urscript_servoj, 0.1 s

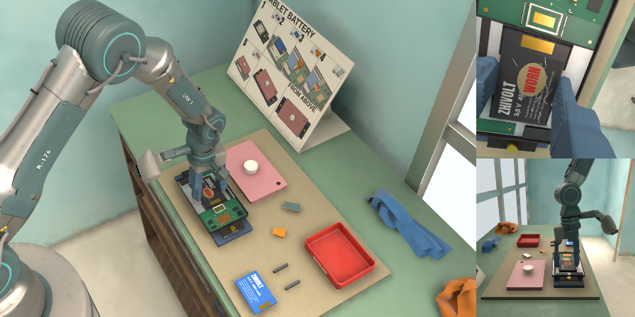R joints 4 49 105 4 33 -75, 536 -27 853, -12 5 -99, -92 38 13, 56. Torso joints 255. Base. Camera -26 -591 1885, 52 40 -75, 61 -80 -1
servoj([0.0730, 0.8542, 1.8247, 0.0698, 0.5840, -1.3097])
rq_move(96)
set_torso([0.255])
set_base([0.000, 0.000, 0.0000])

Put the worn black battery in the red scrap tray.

servoj([0.0770, 0.8417, 1.8233, 0.0767, 0.6053, -1.3194])
rq_move(118)
set_base([0.000, 0.000, 0.0001])
